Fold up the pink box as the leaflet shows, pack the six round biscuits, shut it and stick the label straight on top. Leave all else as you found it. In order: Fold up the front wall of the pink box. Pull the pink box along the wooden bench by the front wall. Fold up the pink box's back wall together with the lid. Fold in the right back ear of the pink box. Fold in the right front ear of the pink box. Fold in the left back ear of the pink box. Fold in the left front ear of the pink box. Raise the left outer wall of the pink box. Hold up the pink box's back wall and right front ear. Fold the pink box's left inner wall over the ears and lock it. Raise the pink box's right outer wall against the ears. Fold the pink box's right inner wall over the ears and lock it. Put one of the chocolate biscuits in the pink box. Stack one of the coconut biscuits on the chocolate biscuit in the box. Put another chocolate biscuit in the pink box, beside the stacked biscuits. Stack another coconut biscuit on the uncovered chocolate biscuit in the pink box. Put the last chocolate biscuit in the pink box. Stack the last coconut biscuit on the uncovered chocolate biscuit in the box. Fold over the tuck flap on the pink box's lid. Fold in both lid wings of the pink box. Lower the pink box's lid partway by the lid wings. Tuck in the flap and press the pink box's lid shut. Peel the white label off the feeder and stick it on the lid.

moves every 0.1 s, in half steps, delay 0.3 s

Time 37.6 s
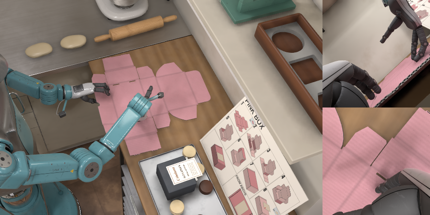C555 R497837494485541590508591460096t572488610i521601626m504607625e455805407 L459849505562576520428565476050t515485624i521421625m504421625e346830523

L522488451
Rt506501496 L522488455499502498500
Rt510503493 L516486473500502500500
Rt510503492 L509484491499502503500
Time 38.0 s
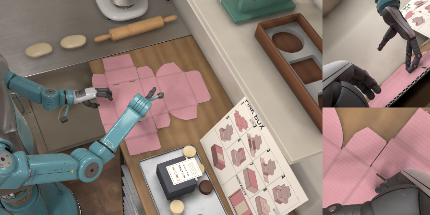C555 R498837494485541590508591460096t582490604i521601626m504605626e455806407 L463847497563575520429566478050t515485624i521421625m504421625e351833517

Rt511504491 L508484503498500505500
Rt511504490 L511484506496500511500
Rt510505489 L512484503495500513500
Rt510505489 L511486504496500515500
